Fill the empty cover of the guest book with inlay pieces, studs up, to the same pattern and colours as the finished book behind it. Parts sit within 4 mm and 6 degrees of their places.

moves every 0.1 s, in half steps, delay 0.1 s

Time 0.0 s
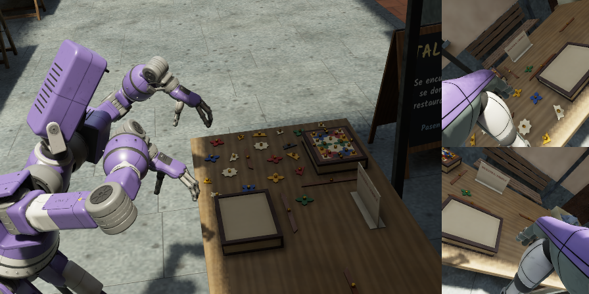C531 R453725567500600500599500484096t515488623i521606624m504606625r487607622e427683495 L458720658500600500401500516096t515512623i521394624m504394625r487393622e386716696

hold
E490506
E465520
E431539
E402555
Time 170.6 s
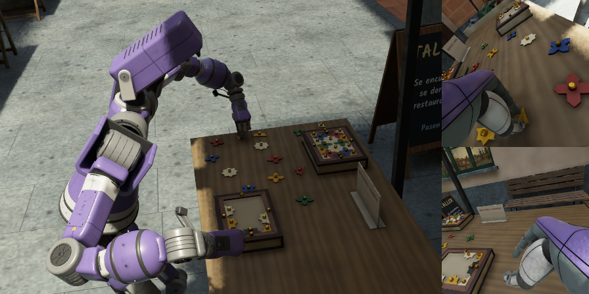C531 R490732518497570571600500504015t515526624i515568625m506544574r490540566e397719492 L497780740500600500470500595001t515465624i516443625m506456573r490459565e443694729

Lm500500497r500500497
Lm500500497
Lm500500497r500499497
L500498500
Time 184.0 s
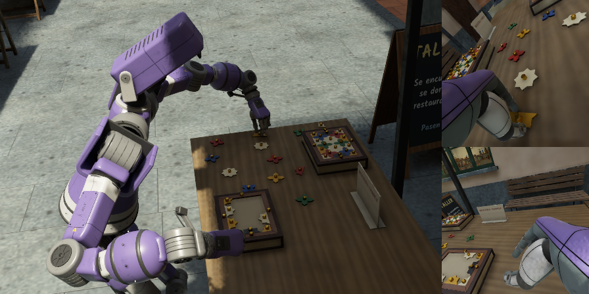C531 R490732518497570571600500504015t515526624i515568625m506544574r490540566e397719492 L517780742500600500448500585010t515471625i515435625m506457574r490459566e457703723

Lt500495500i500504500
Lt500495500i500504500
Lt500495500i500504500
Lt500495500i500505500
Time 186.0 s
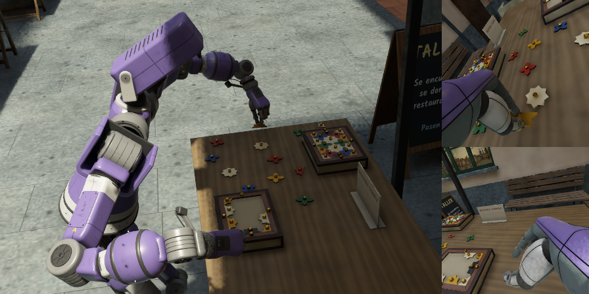C531 R490732518497570571600500504015t515526624i515568625m506544574r490540566e397719492 L517764736500600501439500580000t515464625i516440626m507456568r490458560e444693729

L496484412498472500500t501493498i501507498m500500499r500500499
L496494408498470500500t501492498i501507498m500499498
L496494408498470500500t501491497i501508497r500500498
L496494410498470500500m500500497r500499498
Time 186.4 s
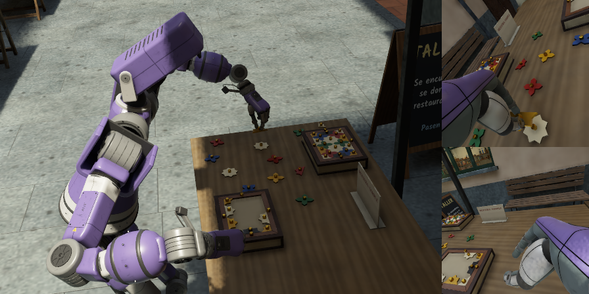C531 R490732518497570571600500504015t515526624i515568625m506544574r490540566e397719492 L516761718500600501424499565000t515463625i516441625m507456566r490458559e432688732

L496496410498470500500m500500497r500499498
L496496410498470500500r500499498
L496496410498470500500
L496498412498468500500
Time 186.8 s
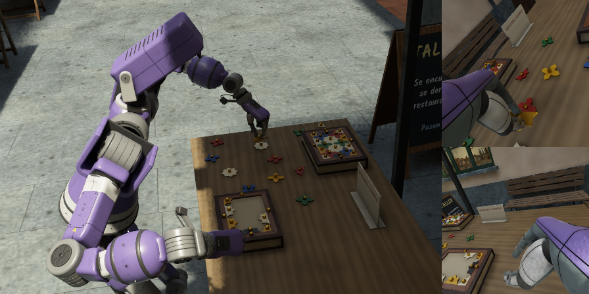C531 R490732518497570571600500504015t515526624i515568625m506544574r490540566e397719492 L515760699500600500412500547000t515463624i516441625m507456563r490457556e428687733

L498500416498466500500
L497500418500464500500
L497500418500466500500
L500498416500466500500
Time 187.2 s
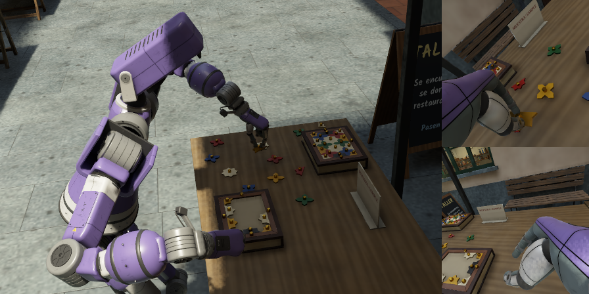C531 R490732518497571571600500504015t515526624i515568625m506544574r490540566e397719491 L514760681500600500403500524000t515463624i516441625m507456563r490457556e433689732

L499500418500466500500
L500502416500464500500e584534470
L499502418500466500500e591536460
L500500414500466500500e598542448
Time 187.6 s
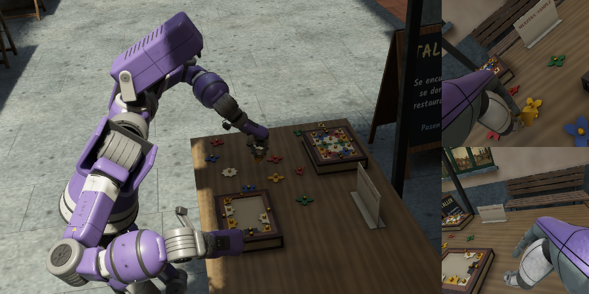C531 R490731518497571571600500504015t515526624i515568625m506544574r490540566e397719492 L514759663500600500400500500000t515463624i516441625m507456563r490457556e448696728

L496504416500466500500e598548436
L496498414500466500500e599542422
L496500414500466500500e598538410
L498498414500468500500e589536402
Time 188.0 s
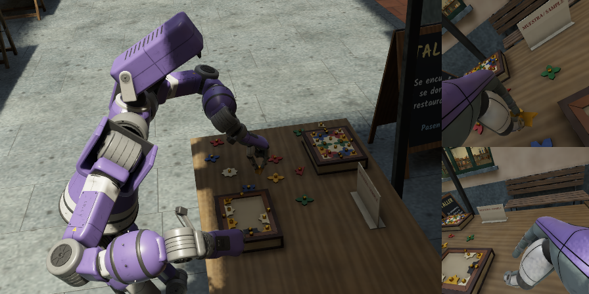C531 R490732518497571571600500504015t515526624i515568625m506544574r490540566e397719492 L514759645500600499403500475000t515463624i516441625m507456563r490457556e468705715

L498500414502468500500e577538393
L498500412500470500500e570524386
L498504410500472500500e566498386
L498506410500474502500e562478384
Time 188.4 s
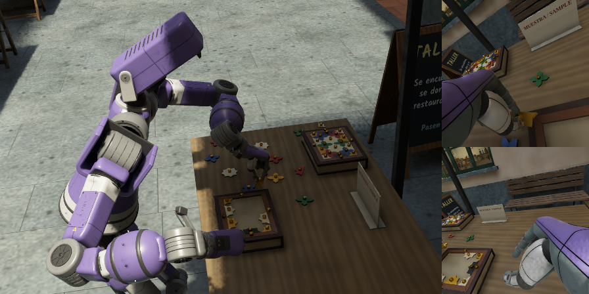C531 R490732518497571571600500504015t515526624i515568625m506544574r490540566e397719491 L513760626501600499412500453000t515463624i516441625m507456563r490457556e485712693

L498504414500474500500e552468387
L499512430500478500500e534476406
L500520446500484500500e519486427
L498524466e511488451
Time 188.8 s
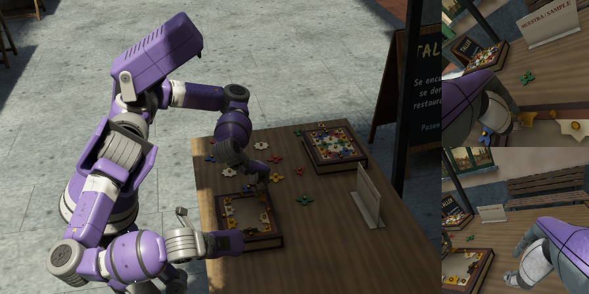C531 R490732518497571571600500504015t515526624i515568625m506544574r490540566e397719491 L513762609501600500421500439000t515463624i516441625m507456563r490457556e496707670

L499524480500496500500e508486470
L501514492e503490486
hold
hold
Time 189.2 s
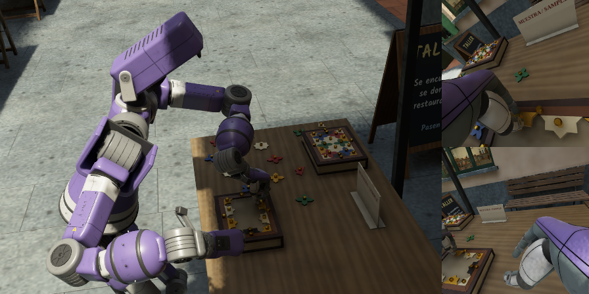C531 R490732518497571571600500504015t515526624i515568625m506544574r490540566e397719492 L513766605501600500423501436000t515463624i516441625m507456563r490457556e498704662

hold
L500502500
L498502500500496500500e502496496
L496504502500492500500e503492492
L498506500e505490492
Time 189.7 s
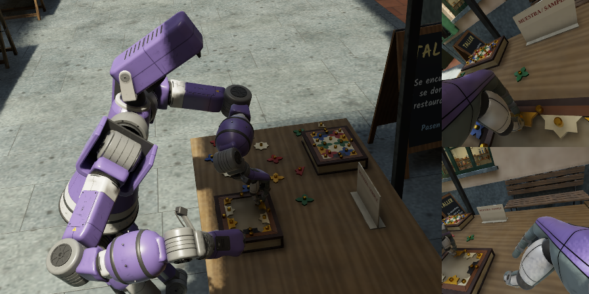C531 R490732518497570571600500504015t515526624i515568625m506544574r490540566e397719492 L513766606500600500424500435000t515463624i516441625m507456563r490457556e498704662

L500508500e502490494
L500506500
L502502500
L500506500
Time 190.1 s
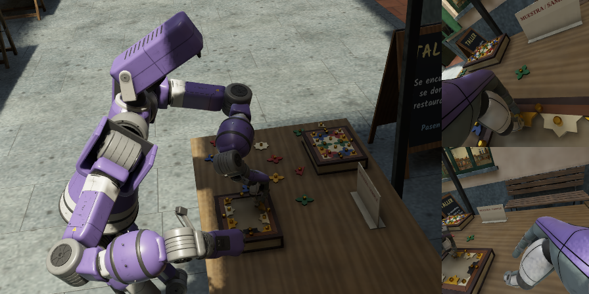C531 R490732518497570571600500504015t515526624i515568625m506544574r490540566e397719492 L512767606501600500425500434000t515463624i516441625m507456563r490457556e498702661

hold
L500502500
L500502500
L500504500
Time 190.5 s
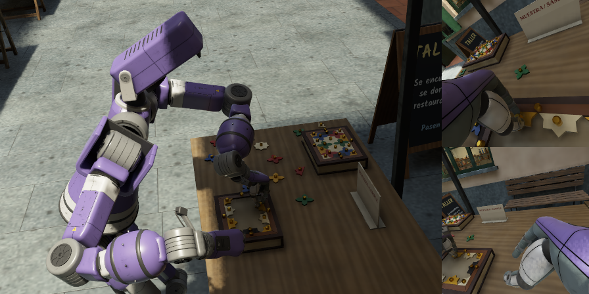C531 R490732518497570571600500504015t515526624i515568625m506544574r490540566e397719492 L512768606501600500425500434000t515463624i516441625m507456563r490457556e498703661

hold
L500502500
hold
hold
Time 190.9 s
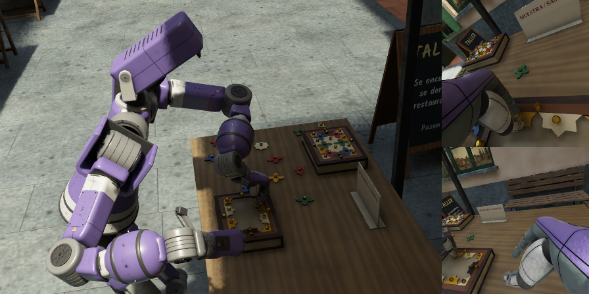C531 R490732518497570571600500504015t515526624i515568625m506544574r490540566e397719492 L512769606501600500425500434000t515463624i516441625m507456563r490457556e498703661

hold
hold
L502500498
L502500498500502500500
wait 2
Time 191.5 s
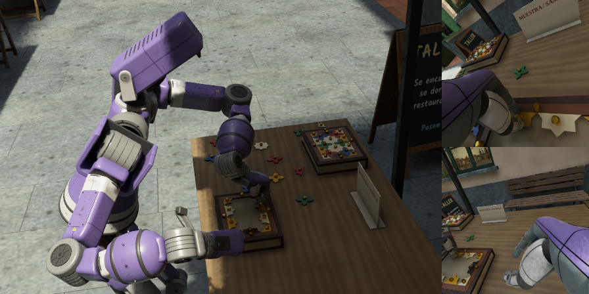C531 R490732518497570571600500504015t515526624i515568625m506544574r490540566e397719492 L513769605500600500425500434000t515463624i516441625m507456563r490457556e498703661

Lt500494498i501507498
Lt500498499i500502499
Lt500501500i500499500
Lt500501500i500498500
Lt500502500i500498500
Lt500502500i499498500
hold
Lt500503500i500499500m500500502r500501503
Lt500503500m500500504r500501505
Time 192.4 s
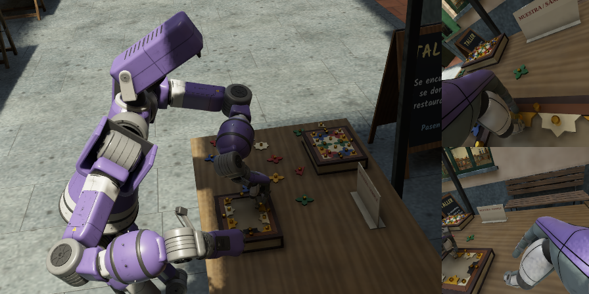C531 R490732518497570571600500504015t515526624i515568625m506544574r490540566e397719492 L513769605501600500425500434005t515466624i515438625m507456563r490457556e498703661

L500498500m500503506r500501505
L500496500m499501507r500501505
L500492500m499500504r500501505
L500490500m500499504r500501504
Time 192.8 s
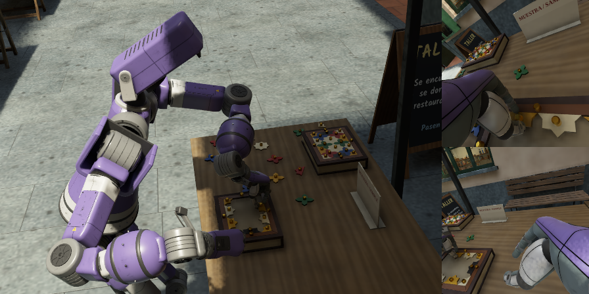C531 R490732518497570571600500504015t515526624i515568625m506544574r490540566e397719492 L513768605501600500425500434007t515469624i516437625m506458570r490459562e498703661

L500488500m500500502
L500484500m500500502
L500482500m500499502
L500484500r500500501
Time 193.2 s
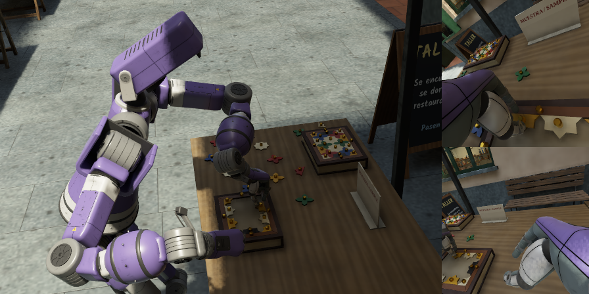C531 R490732518497570571600500504015t515526624i515568625m506544574r490540566e397719492 L513765605501600500425500434007t515469624i516437625m506457573r490459565e498702661

hold
hold
hold
L513492509500504502500t500504500i499497500e505472508
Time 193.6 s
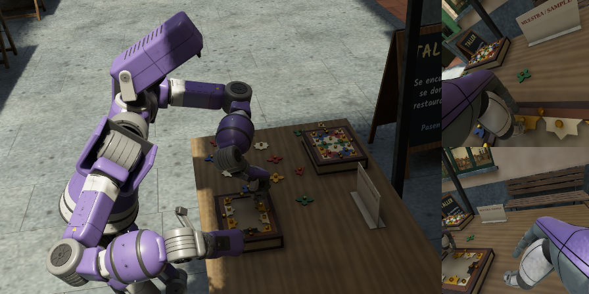C531 R490732518497570571600500504015t515526624i515568625m506544574r490540566e397719492 L513764605501600500425500434007t515469624i516437625m507456574r490459566e499701661

L529486516500510502500e507450518
L548484525500520500500e502452536
L560486532500526500500e497464550
L568492539500530500500e492474558
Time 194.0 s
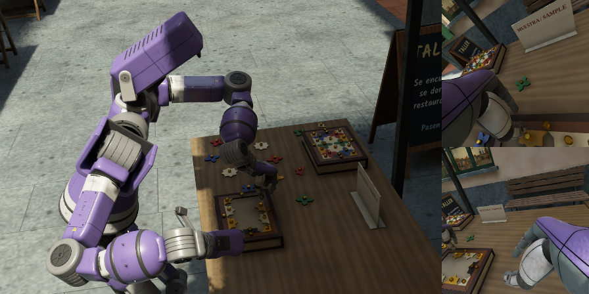C531 R490732518497570571600500504015t515526624i515568625m506544574r490540566e397719492 L520761609500600500418500442012t515473624i515435625m507456574r490459566e499693665

L570498539500532500500e486488561
L574498539500534500500e484494559
L573504541500534500500e482494555
L572516539498534500500e485500547
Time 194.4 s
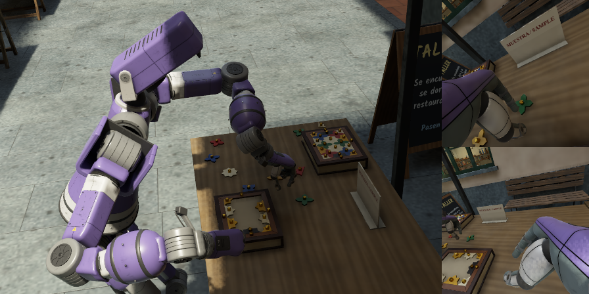C531 R490732518497570571600500504015t515526624i515568625m506544574r490540566e397719492 L535760617499600501407499463013t515473624i515434625m507456574r490459566e497690677

L568528537498532498500e486506537
L552542530500526500500
L541542523498518498500
L525540516498510500500
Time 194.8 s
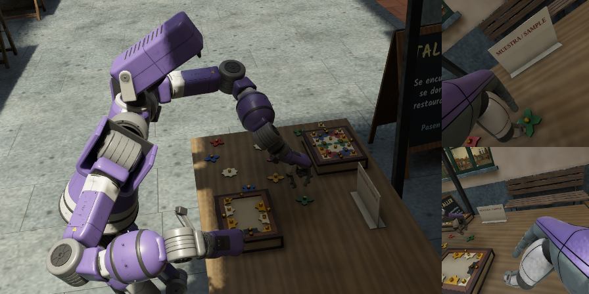C531 R490732518497571571600500504015t515526624i515568625m506544574r490540566e397719492 L548767624499600501401499484013t515473624i515434625m507456574r490459566e494691685

L517530511500506498500
L510516505
hold
hold
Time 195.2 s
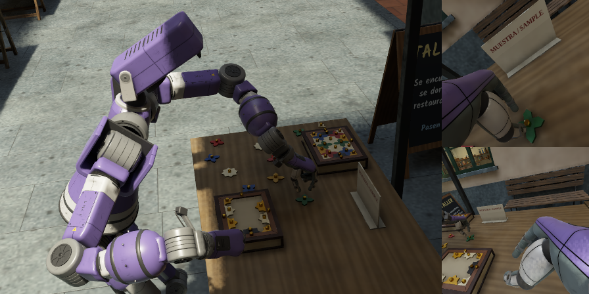C531 R490732518497570571600500504015t515526624i515568625m506544574r490540566e397719492 L551772626500600500401500487013t515473624i515434625m507456574r490459566e494694685

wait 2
L500506500
L498512500
L498522500
L498526500
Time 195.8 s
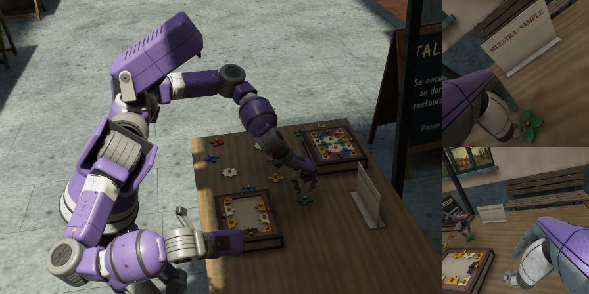C531 R490732518497570571600500504015t515526624i515568625m506544574r490540566e397719492 L551773626500600500401500487013t515473624i515434625m507456574r490459566e494695685

L498526498
L500522498498500500500e503506492
L500518500e502504494
L500512502
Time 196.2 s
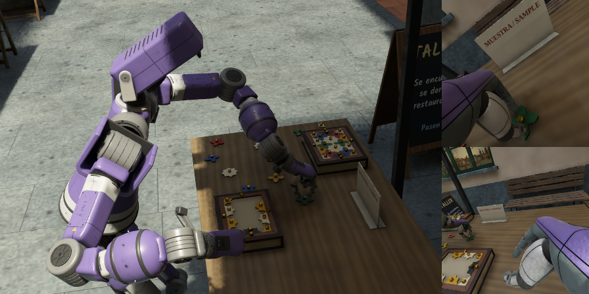C531 R490732518497571571600500504015t515526624i515568625m506544574r490540566e397719492 L551778626500600500401500487013t515473624i515434625m507456574r490459566e494698684

hold
hold
hold
Lt500494500i500504500
hold
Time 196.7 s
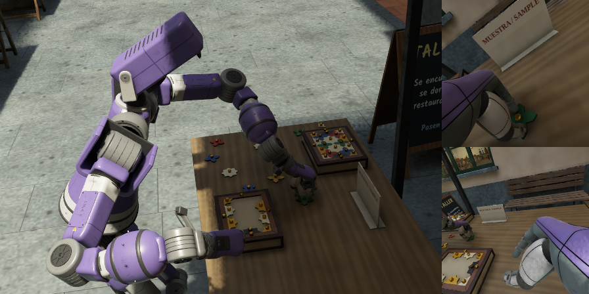C531 R490732518497570571600500504015t515526624i515568625m506544574r490540566e397719492 L550780626500600499401500487013t515473624i515435625m507456574r490459566e494698684

hold
Lt500495500i500505500
Lt500496500
Lt500496500i500505500
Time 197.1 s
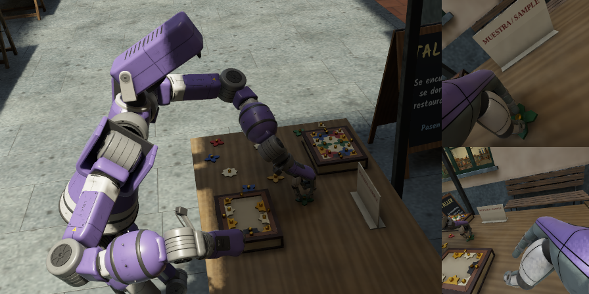C531 R490732518497570571600500504015t515526624i515568625m506544574r490540566e397719492 L551780626500600499401500487004t515466624i515439625m507456574r490459566e494698684

Lt500501500i500505500
L500494500t500501500i501506500
L500478500t501495498i501504498r500500499
L498456496t501488497i501506497m500500497r500500497
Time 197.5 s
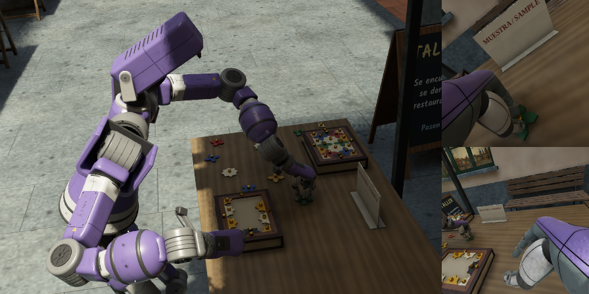C531 R490732518497570571600500504015t515526624i515568625m506544574r490540566e397719492 L550779626500600500401500487003t515467625i516443626m507456574r490459566e494698684

L493436491t501487496i501506497
L481430485502496500500t501490497m500500497r500500497
L464438476502494502500i501509497m500500497r500500497e504462496
L446452462500492502500t501493498m500500497e509470485
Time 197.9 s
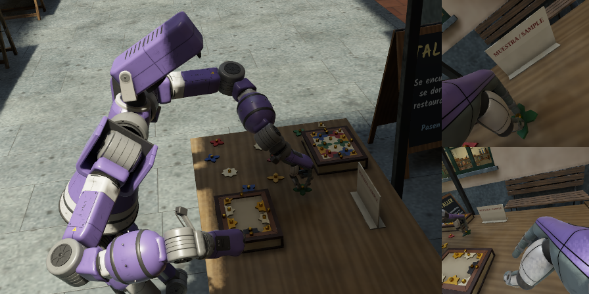C531 R490732518497570571600500504015t515526624i515568625m506544574r490540566e397719492 L547766624500600500401500485000t515463624i516441625m507456571r490459563e494692686

L439468456500488500500m500500497r500500497e512484475
L431484451500486500500e514500465
L431492451500486500500t501492498m500500497r500499497e515506457
L429500449502486502500e515510449
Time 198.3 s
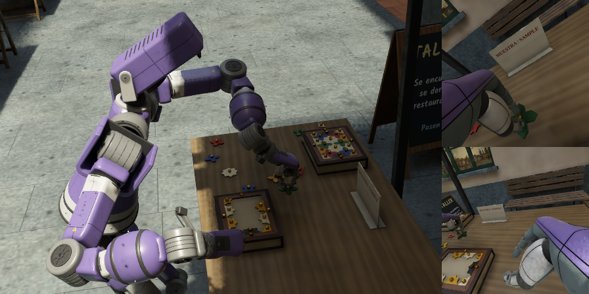C531 R490732518497570571600500504015t515526624i515568625m506544574r490540566e397719492 L534760614500600499403500477000t515464624i516442625m507456568r490459560e496689681

L429500449502486502500e514512443
L429502449500488500500m500500497r500499498e512514441
L429506449500488500500
L435512456500488502500
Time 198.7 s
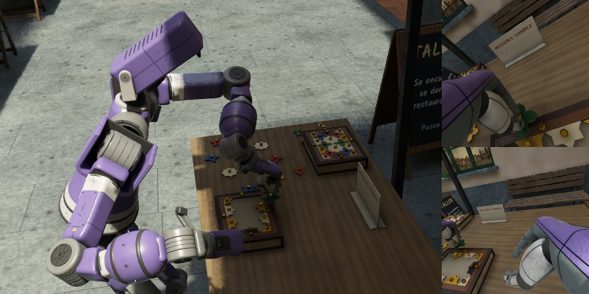C531 R490732518497571571600500504015t515526624i515568625m506544574r490540566e397719492 L519760604500600500405500468000t515464624i516442625m507455565r490458557e499691670

L450518467500492502500
L463526478500496500500
L479528487500498500500
L490520493
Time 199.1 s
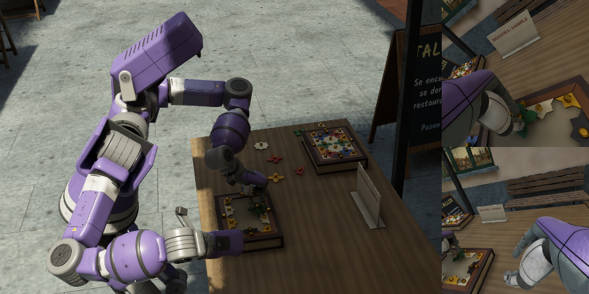C531 R490732518497571571600500504015t515526624i515568625m506544574r490540566e397719492 L509764597500600500407500463000t515464624i516442625m507455564r490457556e499697660

L496510498
hold
hold
L502500500
L502502502500504500500
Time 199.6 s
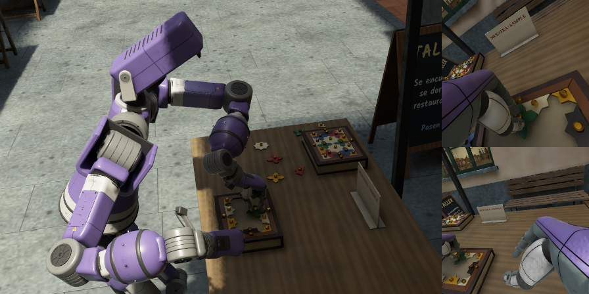C531 R490732518497570571600500504015t515526624i515568625m506544574r490540566e397719492 L508766597500600500407500463000t515464624i516442625m507455564r490457556e499699659

L502504502
hold
L500504500
L500504500
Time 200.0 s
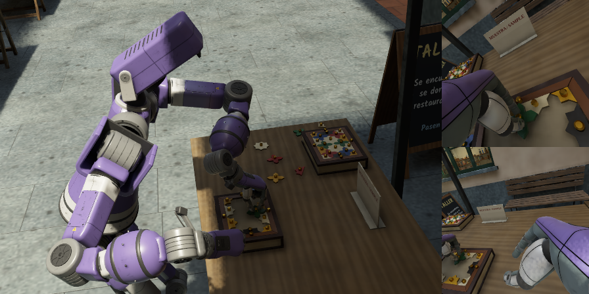C531 R490732518497570571600500504015t515526624i515568625m506544574r490540566e397719492 L509767597500600500407500464000t515464624i516442625m507455564r490457556e499699659

L500504500
L500504500
L500504500
L500504500
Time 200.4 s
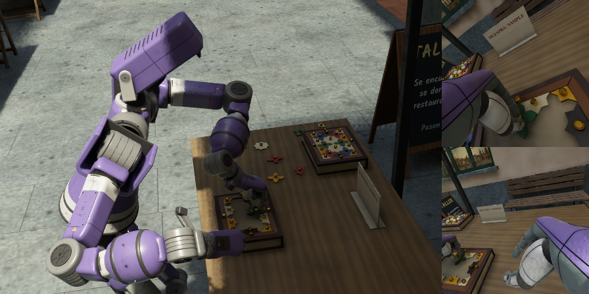C531 R490732518497570571600500504015t515526624i515568625m506544574r490540566e397719492 L509768597500600500407500464000t515464624i516442625m507455564r490457556e499699659

Le502494496
L500502500
L502502500
hold
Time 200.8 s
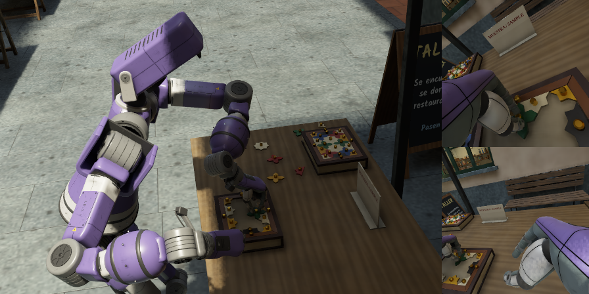C531 R490732518497570571600500504015t515526624i515568625m506544574r490540566e397719492 L509768597500600500407500464000t515464624i516442625m507455564r490457556e499699659

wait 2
Lt501496499i501504499
Lt500499500i500499500
Lt500501500
Lt500502500i500498500
Lt500502500i500498500
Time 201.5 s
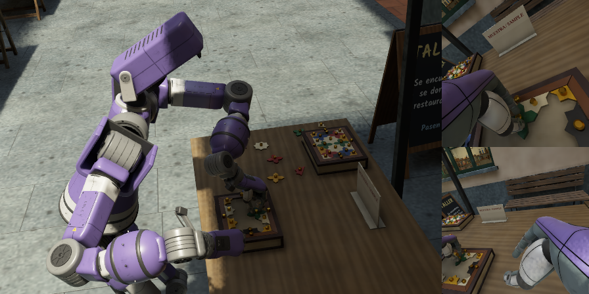C531 R490732518497570571600500504015t515526624i515568625m506544574r490540566e397719492 L509768597500600500407500464002t515465625i516441625m507456564r490457556e499699659

Lt500503500i499497500
Li499498500m500500502r500501502
Lr500501505
Lm500501507r500502506
